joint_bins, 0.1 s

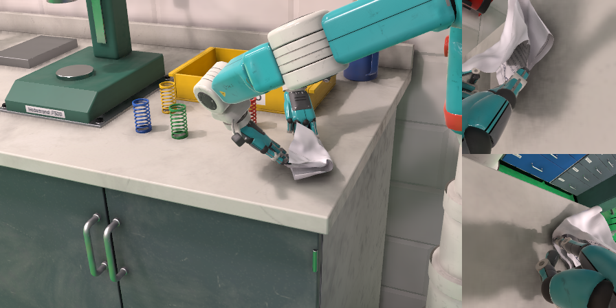R joints 59 20 -81 69 92 -70 -86, 313 -27 853, 8 -10 -99, -58 80 -12, 0, tips 21 55 58, 16 92 68, 3 27 42, -7 24 39, -14 25 36. L joints 72 27 -100 57 113 -65 -115, 359 111 854, 21 6 -97, 66 73 19, 20, tips 37 -69 49, 17 -95 64, 3 -103 65, -11 -97 63, -26 -82 55. Torso joints 429. Camera 6 912 1324, 39 -80 -45, -91 -42 -4

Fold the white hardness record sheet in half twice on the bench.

127 129 128 130 127 129 129 0 128 128 128 128 128 128 128 128 128 128 128 128 128 128 128 128 128 128 128 128 128 128 21 128 128 128 128 128 128 128 128 128 128 128 128 128 128 128 128
